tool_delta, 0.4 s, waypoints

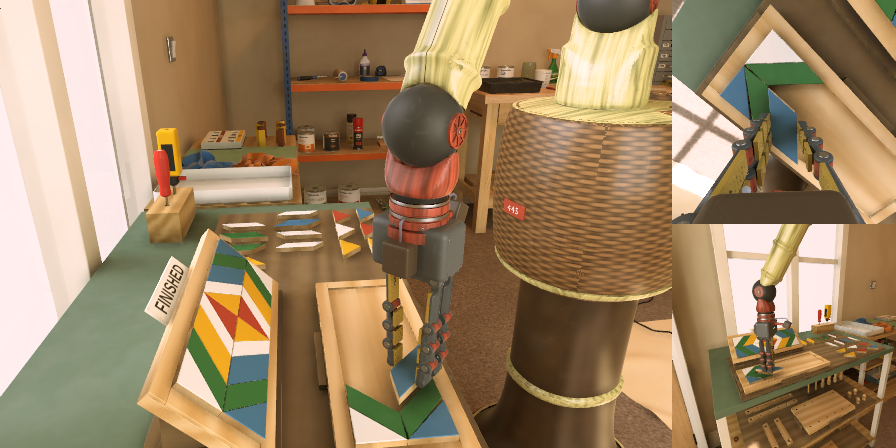R 87 373 509, 0 100 0, -78 0 63, 34. Base. Camera 445, 0 37 93, 100 1 0

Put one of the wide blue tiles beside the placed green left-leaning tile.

R503497506500500501492 B500500500
